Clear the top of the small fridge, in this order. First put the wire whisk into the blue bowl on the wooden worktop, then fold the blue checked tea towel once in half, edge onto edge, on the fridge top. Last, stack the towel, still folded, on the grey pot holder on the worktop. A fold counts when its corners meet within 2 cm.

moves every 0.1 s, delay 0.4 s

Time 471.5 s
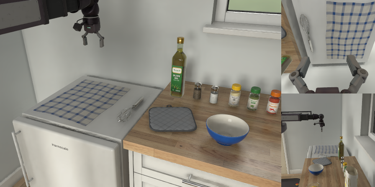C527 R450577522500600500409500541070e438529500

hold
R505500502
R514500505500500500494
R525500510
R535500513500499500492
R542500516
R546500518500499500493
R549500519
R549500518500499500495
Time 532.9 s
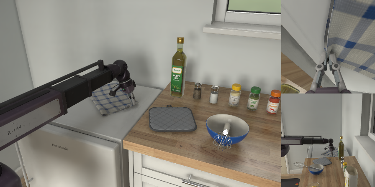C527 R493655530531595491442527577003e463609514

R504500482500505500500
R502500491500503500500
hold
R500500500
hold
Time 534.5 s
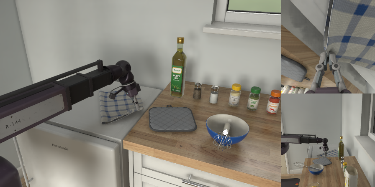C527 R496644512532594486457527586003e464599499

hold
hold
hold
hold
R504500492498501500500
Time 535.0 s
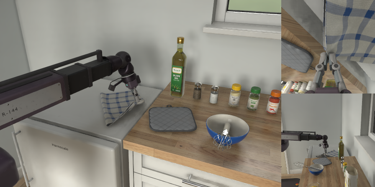C527 R496638512531594486457526586003e465592499

R508499483496502500500
R511498473494502501500
R514497466493502501500
R518497461492503501500
R521497459491503501500
R527497461493500501500
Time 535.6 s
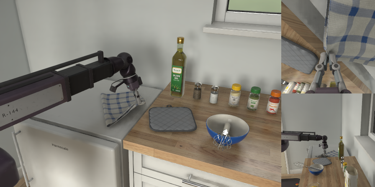C527 R499637505530594481458531586003e467592495

R532498464495498501500
R536499468497496501500
R538500473497495501500
R540500478498495501500
R543499484498495501500
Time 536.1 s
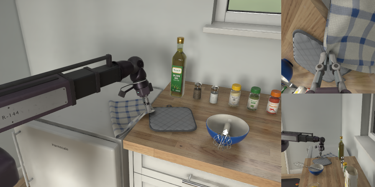C527 R514636482527591469458540581003e480592482

R546499489498495502500
R547499492498495502500
R547500496498495501500
R547500501499495501500
R547501505500494503500
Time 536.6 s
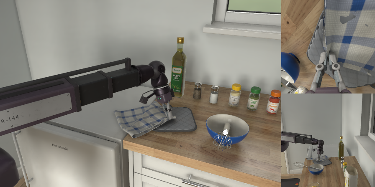C527 R535636473527591468450541576003e500592474

R546503508501494505500
R544506511505494508500
R542508512509494510500
R533508507512496511500
R522507502513498512500
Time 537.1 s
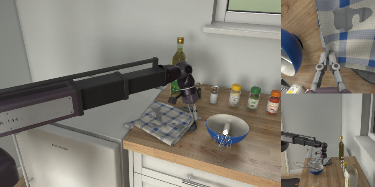C527 R561637474525592470440539570003e526592476

R513504499511499510500
R508502498508500507500
R504501499505500503500
hold
hold
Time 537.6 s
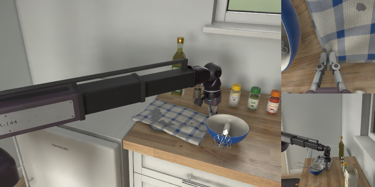C527 R576641477507599490431512571003e549592471

hold
R500500500500500500519
hold
hold
hold
hold
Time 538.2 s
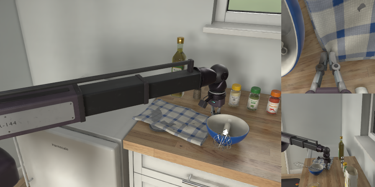C527 R577641477505600495431507572003e551592469

hold
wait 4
R500498500
R500492500e501492500
R500484500e501484500
R500477500e500479501
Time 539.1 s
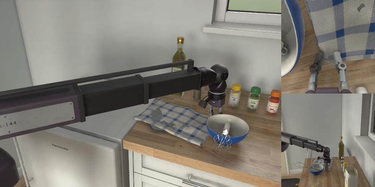C527 R577641477505600495431507572022e551592469

R500472500e500478501
R500471500e500478501
R500472500e500478501
R500471500e500478501
R500473500e501478500
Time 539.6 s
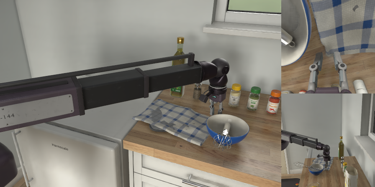C527 R577632477505600495431507572022e551584469

R500479500e501479500
R500488500e501488500
hold
hold
hold
